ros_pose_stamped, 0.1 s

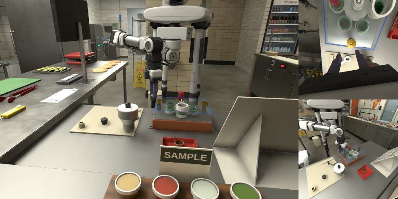R 675 48 134, 0 1 -100, 80 60 0, 43. Base. Camera 1449 338 418, -87 -35 -36, -38 93 1
pose: {position: {x: 0.6753, y: 0.0478, z: 0.1344}, orientation: {x: -0.446, y: -0.895, z: -0.002, w: 0.002}}
gripper: {position: 0.0433}
base: {forward: 0.0000, left: 0.0000, turn_left: 0.000}

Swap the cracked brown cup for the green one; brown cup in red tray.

pose: {position: {x: 0.6756, y: 0.0293, z: 0.1308}, orientation: {x: -0.228, y: -0.974, z: 0.002, w: -0.001}}
gripper: {position: 0.0343}
